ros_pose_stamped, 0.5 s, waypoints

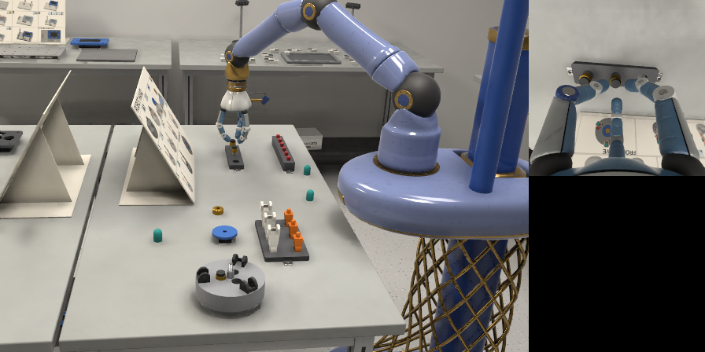R 431 -448 893, 0 1 -100, 43 90 0, 28, tips 0 -22 146, 19 11 146, -19 11 147. Base. Camera 621 1336 1526, -15 -91 -39, -99 14 4
pose: {position: {x: 0.4309, y: -0.4479, z: 0.8934}, orientation: {x: -0.221, y: -0.975, z: -0.003, w: 0.002}}
gripper: {position: 0.0276}
thumb: {thumb_x: 0.0000, thumb_y: -0.0217, thumb_z: 0.1464}
index: {index_x: 0.0189, index_y: 0.0110, index_z: 0.1464}
middle: {middle_x: -0.0190, middle_y: 0.0108, middle_z: 0.1469}
base: {forward: 0.0000, left: 0.0000, turn_left: 0.000}

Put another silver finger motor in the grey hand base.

pose: {position: {x: 0.4319, y: -0.4502, z: 0.8627}, orientation: {x: -0.221, y: -0.975, z: 0.000, w: -0.001}}
gripper: {position: 0.0273}
thumb: {thumb_x: 0.0000, thumb_y: -0.0219, thumb_z: 0.1465}
index: {index_x: 0.0189, index_y: 0.0111, index_z: 0.1463}
middle: {middle_x: -0.0189, middle_y: 0.0107, middle_z: 0.1470}
base: {forward: 0.0000, left: -0.0001, turn_left: 0.000}
